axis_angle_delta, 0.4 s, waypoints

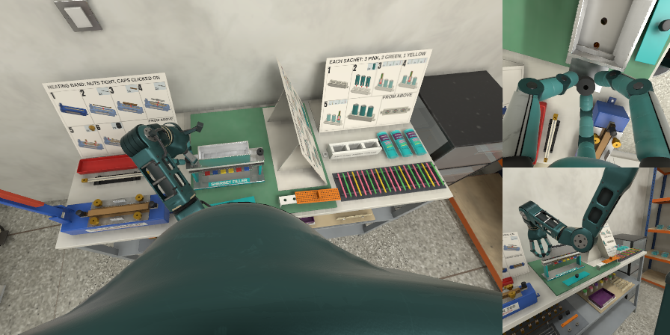R 500 156 166, 5 -16 -99, -97 22 -8, 25, tips 0 -21 153, 18 10 153, -17 10 153. Base. Head -7 62. Camera 93 -9 824, 47 -6 -88, -12 -99 0

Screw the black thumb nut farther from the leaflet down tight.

position: 0.1 0.1 -0.2; rotation: 0.00 0.00 -1.00 25.6; gripper: 0.4; thumb: 0.0 1.2 -0.5; index: -1.4 -0.9 -0.8; middle: 1.5 -0.8 -0.7
